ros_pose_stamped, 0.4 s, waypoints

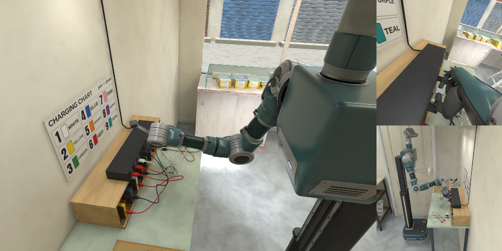R 534 -321 130, 40 -4 -91, -8 -100 1, 4, tips 17 33 106, 18 60 108, 7 45 63, -10 43 57, -22 42 51. Base. Camera 285 386 731, 8 -84 -54, -99 -12 3
pose: {position: {x: 0.5336, y: -0.3215, z: 0.1299}, orientation: {x: 0.978, y: -0.037, z: 0.206, w: 0.012}}
gripper: {position: 0.0043}
thumb: {thumb_x: 0.0168, thumb_y: 0.0329, thumb_z: 0.1063}
index: {index_x: 0.0180, index_y: 0.0598, index_z: 0.1083}
middle: {middle_x: 0.0065, middle_y: 0.0445, middle_z: 0.0633}
ring: {ring_x: -0.0098, ring_y: 0.0429, ring_z: 0.0565}
little: {little_x: -0.0219, little_y: 0.0419, little_z: 0.0512}
base: {forward: 0.0000, left: 0.0000, turn_left: 0.000}

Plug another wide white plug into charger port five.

pose: {position: {x: 0.5326, y: -0.3214, z: 0.1301}, orientation: {x: 0.978, y: -0.056, z: 0.200, w: 0.017}}
gripper: {position: 0.0000}
thumb: {thumb_x: 0.0198, thumb_y: 0.0424, thumb_z: 0.1018}
index: {index_x: 0.0201, index_y: 0.0493, index_z: 0.1028}
middle: {middle_x: 0.0065, middle_y: 0.0446, middle_z: 0.0635}
ring: {ring_x: -0.0099, ring_y: 0.0430, ring_z: 0.0560}
little: {little_x: -0.0216, little_y: 0.0420, little_z: 0.0511}
base: {forward: 0.0002, left: 0.0000, turn_left: 0.000}
